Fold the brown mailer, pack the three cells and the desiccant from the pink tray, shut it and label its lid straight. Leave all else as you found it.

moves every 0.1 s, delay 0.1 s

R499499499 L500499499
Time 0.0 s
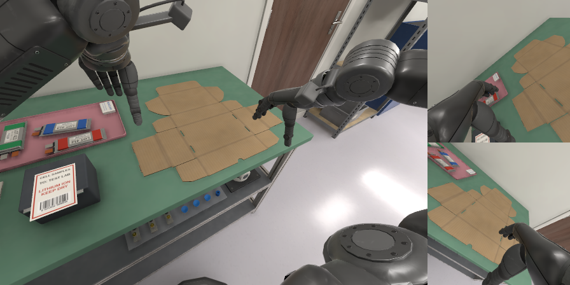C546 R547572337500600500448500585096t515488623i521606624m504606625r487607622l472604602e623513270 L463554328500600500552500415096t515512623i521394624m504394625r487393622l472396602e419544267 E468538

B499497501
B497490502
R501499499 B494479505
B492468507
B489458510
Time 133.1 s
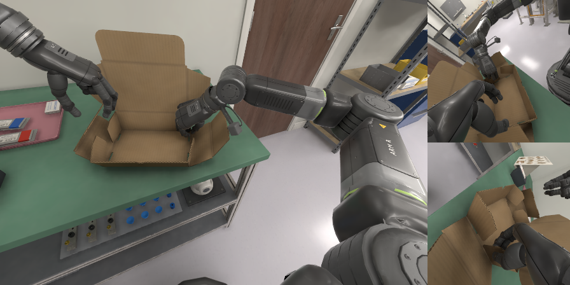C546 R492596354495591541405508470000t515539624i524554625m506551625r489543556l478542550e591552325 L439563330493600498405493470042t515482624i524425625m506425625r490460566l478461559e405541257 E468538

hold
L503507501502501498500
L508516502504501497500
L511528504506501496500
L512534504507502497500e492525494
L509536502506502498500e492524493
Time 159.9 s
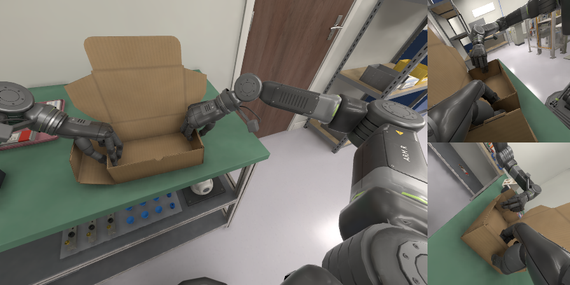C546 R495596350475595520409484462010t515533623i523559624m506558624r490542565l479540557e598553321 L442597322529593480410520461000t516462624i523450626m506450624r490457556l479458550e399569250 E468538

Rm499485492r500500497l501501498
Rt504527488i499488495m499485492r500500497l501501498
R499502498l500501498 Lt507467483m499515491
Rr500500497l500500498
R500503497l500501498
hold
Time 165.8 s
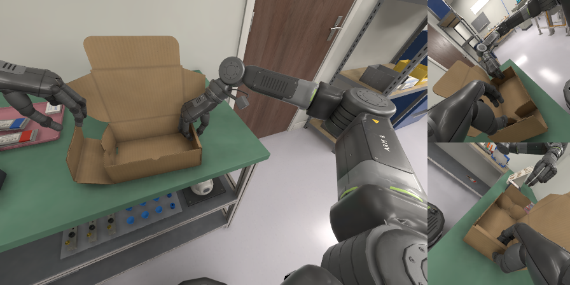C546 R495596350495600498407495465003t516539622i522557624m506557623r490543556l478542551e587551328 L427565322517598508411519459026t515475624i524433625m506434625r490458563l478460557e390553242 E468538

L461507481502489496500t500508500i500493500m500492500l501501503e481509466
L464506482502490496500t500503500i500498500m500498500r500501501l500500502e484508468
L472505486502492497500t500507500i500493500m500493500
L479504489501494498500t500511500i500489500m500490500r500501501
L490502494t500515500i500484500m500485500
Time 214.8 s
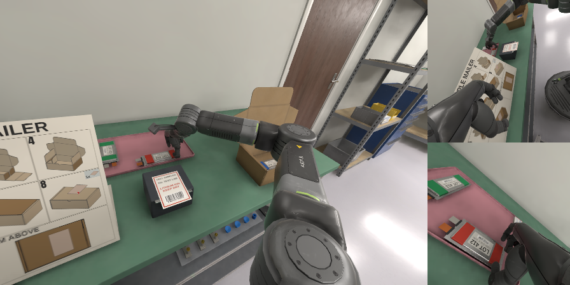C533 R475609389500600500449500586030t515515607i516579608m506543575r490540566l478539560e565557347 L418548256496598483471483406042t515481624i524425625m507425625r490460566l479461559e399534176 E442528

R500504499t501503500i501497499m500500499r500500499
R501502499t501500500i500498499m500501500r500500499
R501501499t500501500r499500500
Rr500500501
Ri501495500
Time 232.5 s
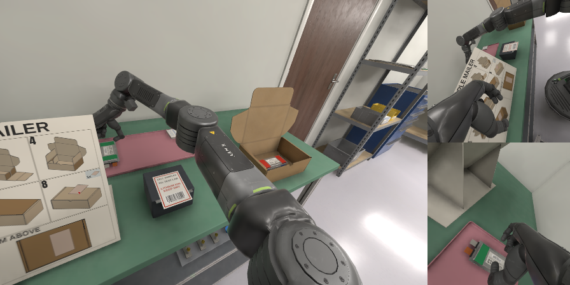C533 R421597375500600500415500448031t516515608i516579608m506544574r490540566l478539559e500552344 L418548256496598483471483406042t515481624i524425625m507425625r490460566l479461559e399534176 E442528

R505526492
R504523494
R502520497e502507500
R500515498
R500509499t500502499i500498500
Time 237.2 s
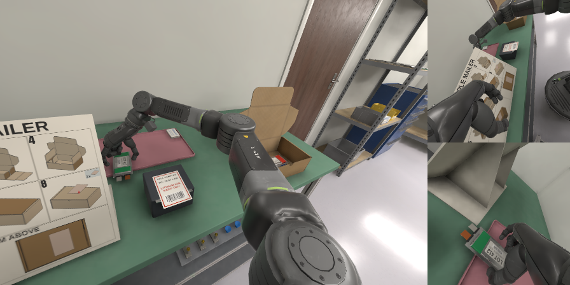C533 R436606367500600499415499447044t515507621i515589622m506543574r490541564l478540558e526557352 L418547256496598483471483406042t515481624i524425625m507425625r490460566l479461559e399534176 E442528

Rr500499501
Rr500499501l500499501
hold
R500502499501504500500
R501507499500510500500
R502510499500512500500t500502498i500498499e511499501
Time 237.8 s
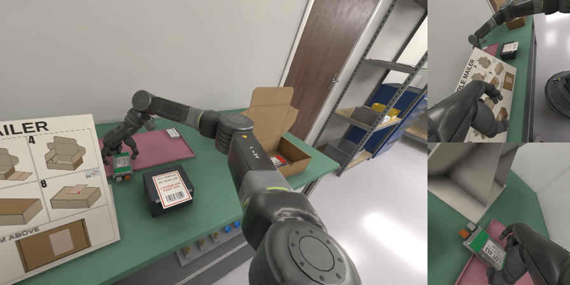C533 R436606368500600500414500448044t515506621i515589622m506543574r490540566l478539559e525557352 L418547256496598483471483406042t515481624i524425625m507425625r490460566l479461559e399534176 E442528

R502508499t500505499i500494500l501500499
R501505498t500501498i500498497l501500500
R500505498t500502498i500498499
R501506499t500503499i500496500m500500499r500500499l500500499
R501507499t501509499i501491500m500500497r500500497l500500498
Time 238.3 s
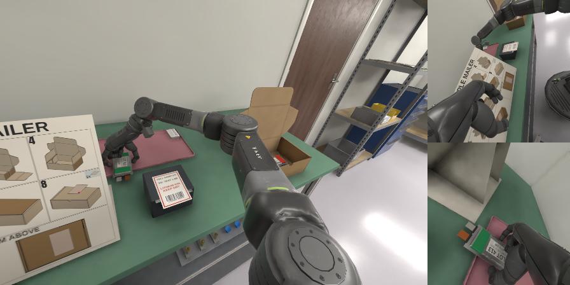C533 R436610368499600500409499458040t515509618i515585620m506543574r490540566l479539559e528557352 L418548256495598483471483406042t515481624i524425625m507425625r490460566l479461559e399534176 E442528

R501508499t501511499i501489499l501500497
R501509500m500500497r500500497
R502509500t501508499m500500497r500500497l501501497
Rm500500497
R502508500m500500497r500500497l500500498
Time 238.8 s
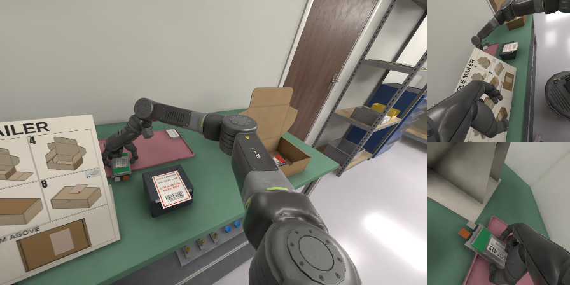C533 R435610368498600500409498458034t515513617i515582619m506544570r490540562l479539556e527558353 L417548256496598483471483406042t515481624i524425625m507425625r490460566l479461559e398534177 E442528

R503505500m500500497r500501497l500500498
R503498500
R503490500i500492499m500500497r500501497l500501498
R502486499t500504499
R501486498t500503499m500501498r500501498
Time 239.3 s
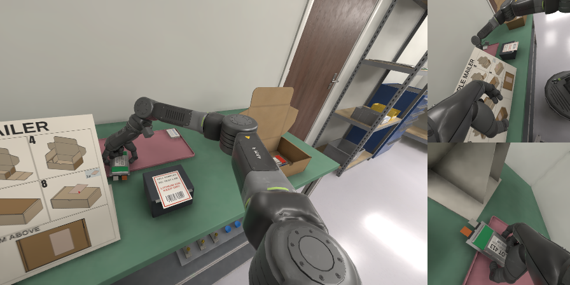C533 R436610368499600500409499458028t516517617i516579619m506544566r490541558l479540553e528557352 L418548256496598483471483406042t515481624i524425625m507425625r490460566l479461559e399534176 E442528

Rt500504499i501498500l500501499
Rm500501499r500501499
R500498499r499501499l500501499
Rt501512488i502487485
Rt501512486
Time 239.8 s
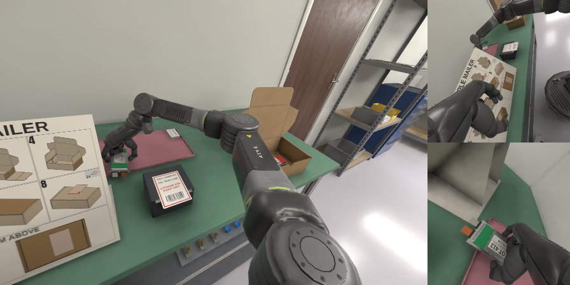C533 R436607368500600500409500458026t516519617i516577619m506545563r490542556l478541551e528556352 L418547256496598483471483406042t515481624i524425625m507425625r490460566l479461559e399534176 E442528

R503492498500501500500t501510488
R507481498500503500500i501490493
R517468498500507500500
R528458498500511500500t499508496i500488495
R539455497500515500500e546483498
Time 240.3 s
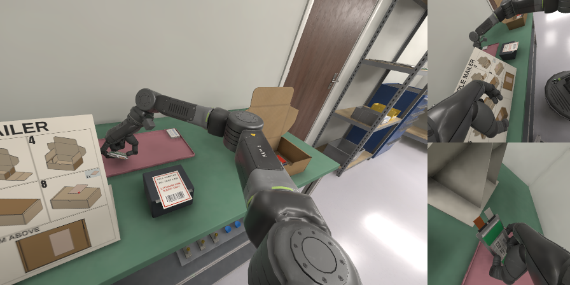C533 R439601368500600500408500461016t517527605i518573609m507544561r489543556l478542551e532554352 L418548256496598483471483406042t515481624i524425625m507425625r490460566l479461559e399534176 E442528

R546457496500518500500t501506499
R551464495500520500500
R554471495499522500500
R557478496499523500500
R559486496499523499500
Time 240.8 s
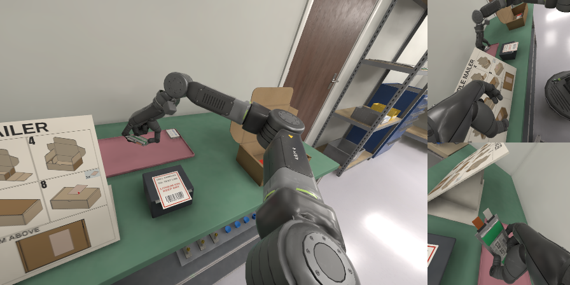C533 R460583367499600500400499490015t517528606i518573610m507544561r489543556l478542551e557550350 L418548256496598483471483406042t515481624i524425625m507425625r490460566l479461559e399534176 E442528

R561493496500524499500
R562498495500524499500
R561499495500525500500
R561500496499525500500e546521467
R561500497499525500500e540521466
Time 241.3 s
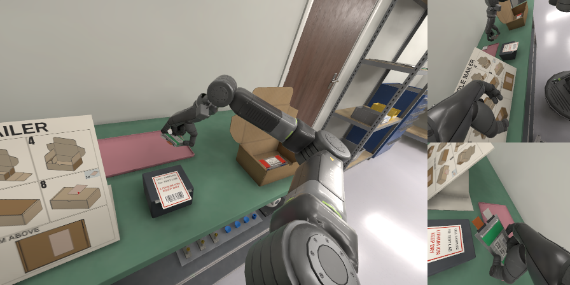C533 R489580365499600500405499531015t517528606i518573610m507544561r489543556l478542551e583557338 L417548256496598483471483406042t515481624i524425625m507425625r490460566l479461559e398534176 E442528

R562500499499525499500e536522463
R561499502500526499500e532518463
R558500506500527499500e527516466
R557500510500527499500
R557501514500526499500
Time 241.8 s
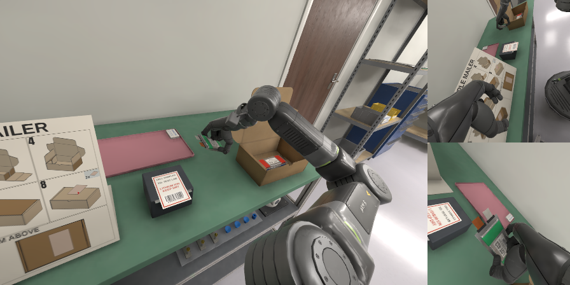C533 R518581366499600500426499568015t517528606i518573610m507544561r489543556l478542551e600567320 L417548256496598483471483406042t515481624i524425625m507425625r490460566l479461559e398534176 E442528

R557502517500521499500
R557503521500516499500e513509475
R556504524500510500500e509509479
R555505526e506509485
R553506527e504506489
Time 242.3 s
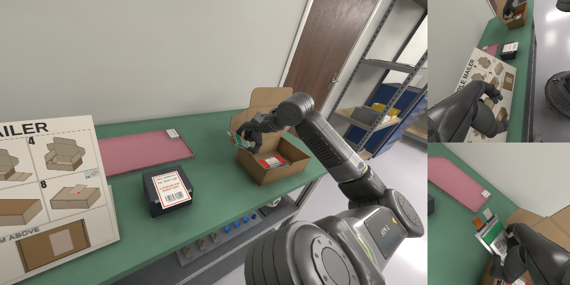C533 R543583374499600500451499587015t517528606i518573610m507544561r489543556l478542551e608572307 L417548256496598483471483406042t515481624i524425625m507425625r490460566l479461559e398534176 E442528

R554506528500500499500e503503494
R552505527e502501497
R549505524
R541504521
R531503516
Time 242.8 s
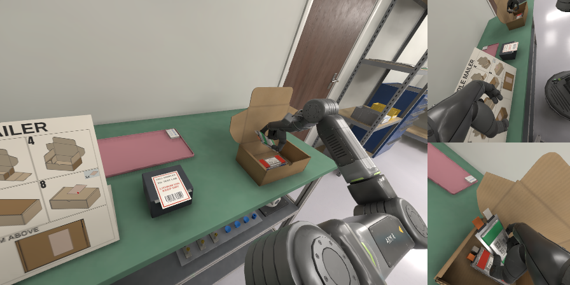C533 R569586387499600499453500588015t517528606i518573610m507544561r489543556l478542551e609573304 L417548256495598483471483406042t515481624i524425625m507425625r490460566l479461559e398534176 E442528

R519501510
R508499504
hold
hold
hold
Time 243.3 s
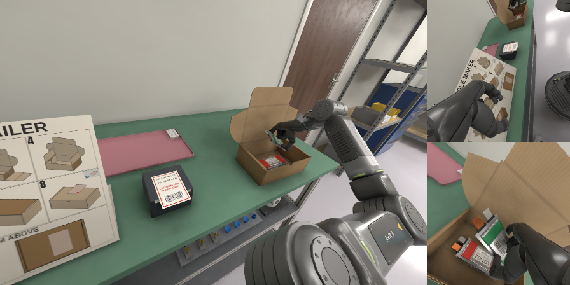C533 R580588393499600500453500588015t517528606i518573610m507544561r489543556l478542551e609572305 L417548256495598483471483406042t515481624i524425625m507425625r490460566l479461559e398534176 E442528

hold
hold
hold
R498498500
hold
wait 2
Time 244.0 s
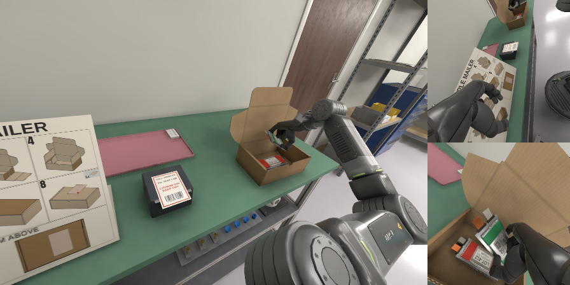C533 R580588393500600500453500588015t517528606i518573610m507544561r489543556l478542551e609572305 L417548256495598483471483406042t515481624i524425625m507425625r490460566l479461559e398534176 E442528

R502508497
R504518495
R505525493e502515486
R503523493
R502521494
R500518497
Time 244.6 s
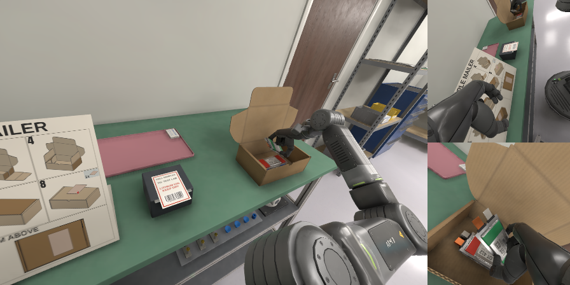C533 R581596392500600500453500588015t517528606i518573610m507544561r489543556l478542551e609576301 L417547256495598483471483406042t515481624i524425625m507425625r490460566l479461559e398534176 E442528

R500517498
R500515499
R500514499
R501513499
R501511499
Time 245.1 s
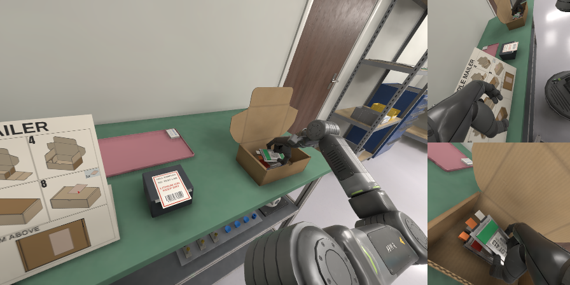C533 R582604391500600501453500588015t518528606i517573611m507543560r489543556l478542551e610578299 L417547256495599483471483406042t515481624i524425625m507425625r490460566l479461559e398534176 E442528

R502509499t500504499i501490495m500501502
R501507499t500501500i500496499m500501501
Rt500499500i500500501m500501501
R501504501t500498500i500501502m500500501
R500504502t500499500i500499500
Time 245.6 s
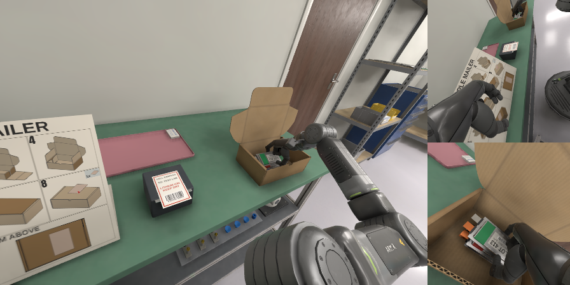C533 R582606391501600501453500588015t517528606i516574612m507542557r489543556l478542551e610579298 L417548256495598483471483406042t515481624i524425625m507425625r490460566l479461559e398534177 E442528

R498502504t500499500i500500502
R497500506t500496501i500503504m500500502r500500501l500500501
R496498507t498488505i499512514m500501507r500499504l500499503
R496496506t499489505i499512510m500502512l501498504
R497495505t498488508i499516508m500501511r500499504l500500503e497501506
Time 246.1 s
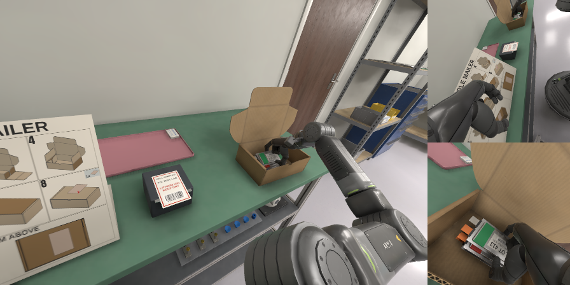C533 R581606393500600501453499588018t517525606i517574615m507541557r490542556l478542551e609578301 L417547256495598483471483406042t515481624i524425625m507425625r490460566l479461559e398534177 E442528

R498491503t498487512i500513501m500501508r500500504l501499504
R498486500t499488513i499508500m500501506l501499504
R499483499t503493508i500500499r500500503
R499487498t503498503i499496499l501499502
Ri500496500m500500501r500500502l500500502
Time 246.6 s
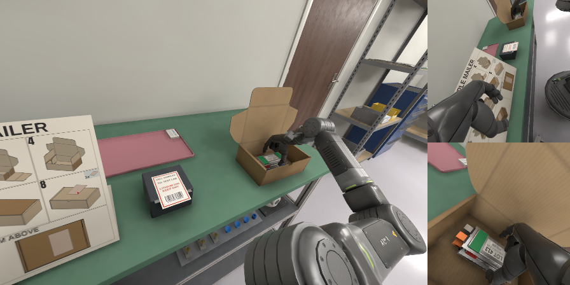C533 R580603395500600500453500588051t515503623i515596626m507543572r490541563l479539557e608578303 L417548256495598483471483406042t515481624i524425625m507425625r490460566l479461559e398534176 E442528

Rt498500500i500497500
Rr500499501
Rr500499501
R499492499
R498481498
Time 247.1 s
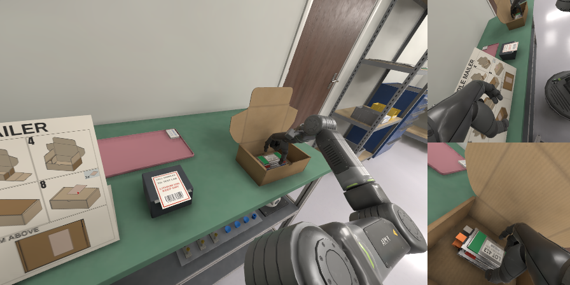C533 R580601395500600500453500588049t515503625i515591626m507543574r490541565l478539560e608577303 L417548256495598483471483406042t515481624i524425625m507425625r490460566l479461559e398534176 E442528

R491467493
R479457485e500490506
R463460477t500501498i500497497
R449474472500499500500t500504499i500498500
R441490468t500508499i500493501m500500499r500500499l501500499
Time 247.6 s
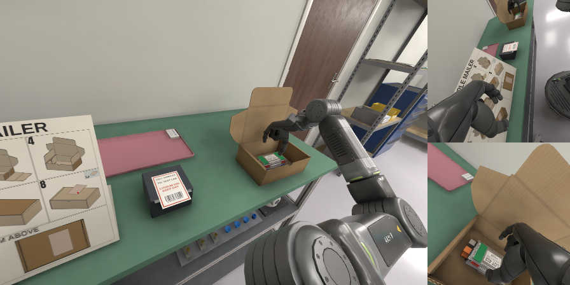C533 R570585389500600500453500588046t515504624i515589624m507543574r490540566l478539560e608573305 L417548256495598483471483406042t515481624i524425625m507425625r490460566l479461559e398534176 E442528

R437498467t500501498i500500499m500500501r500500501l501500500e499499504
R436500468500499500500t500502501i500496499m499500500r501500500l500500499e496499511
R435500470500498501500t500495500i500502496m500500501r500500501l500500501e492496518
R434499473t500500495i500500494e489491525
R433499476499498500500t500502499i500499500r499500500l501500500e485487533
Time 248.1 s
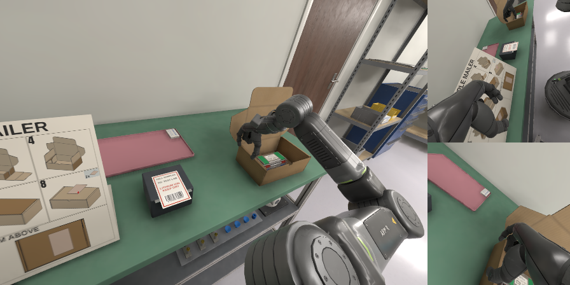C533 R543584375500600501452499588041t515507624i515585624m506543574r490540566l479539559e607572308 L417547256495598483471483406042t515481624i524425625m507425625r490460566l479461559e398534176 E442528

R433500487500498500500t500499499i500500498e476482542
R434502503500498500500t500500497e469479547
R439505523t497500497i500501498e463478547
R447506540500499501500t500499499i500502501r501500500e461480543
R454507550500498501500t500497504i500504505
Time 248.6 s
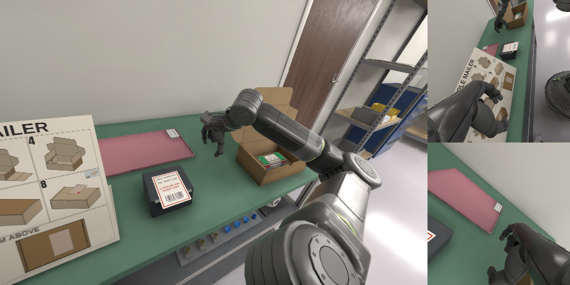C533 R509586374500600500449500586041t514508619i515586620m507543574r490540566l479539559e595563327 L417548256495598483471483406042t515481624i524425625m507425625r490460566l479461559e398534176 E442528

R458507554t501496505i500502505
R459508556t500496504i500504504
R459507556501499500500t503497502
R459507556t503496501i500504501
R459507556501499501500t501496500i500503500e444488523
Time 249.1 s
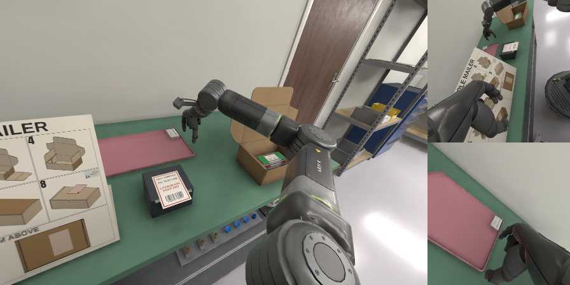C533 R491590398500600499447501585050t516503624i515592626m507543574r490540566l479539559e574555344 L417547256495598483471483406042t515481624i524425625m507425625r490460566l479461559e398534176 E442528

R461507555502499501500t498497500e441489519
R464505552502499501500e440491514
R469504544502499500500t499497500i500503500
R477503535t499498500
R486501522
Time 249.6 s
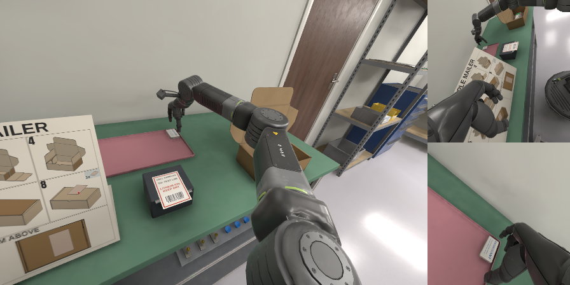C533 R472594422500600499445501584056t515498625i515595626m507543574r490540566l479539559e545550352 L417548256495598483471483406042t515481624i524425625m507425625r490460566l479461559e398534176 E442528

R495499511
hold
hold
hold
hold
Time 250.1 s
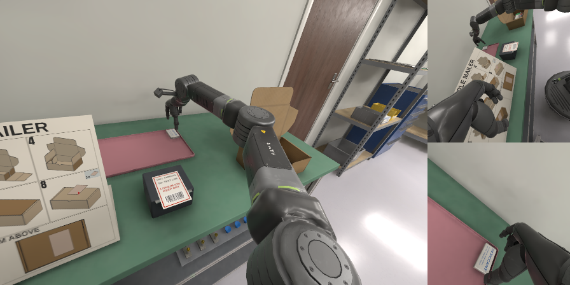C533 R468595428500600500445500584058t515497624i515597626m507543574r490540566l479539559e537551352 L418548256495598483471483406042t515481624i524425625m507425625r490460566l479461559e399534176 E442528

hold
R502498498
hold
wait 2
R504506497
R506515495500501500500
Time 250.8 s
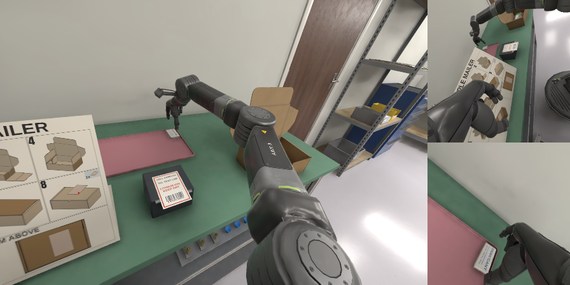C533 R468595428500600500445500584058t515497624i515597626m507543574r490540566l479539559e537551352 L418548256496598483471483406042t515481624i524425625m507425625r490460566l479461559e399534176 E442528

R507523495
R503524496
R501521498
R500515498
R500508498
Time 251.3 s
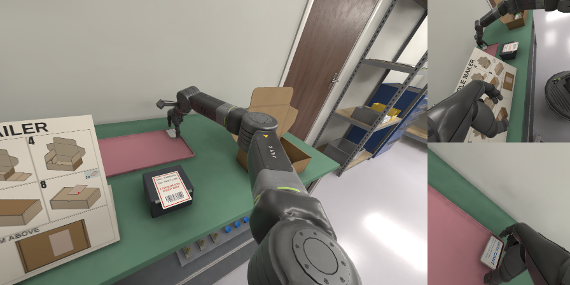C533 R470605427500600500446500584058t515497624i515597626m507543574r490540566l479539559e540554352 L418548256496598483471483406042t515481624i524425625m507425625r490460566l479461559e398534176 E442528

R501504497
R501501497
R502501496
R503502495i500499500
R503503495
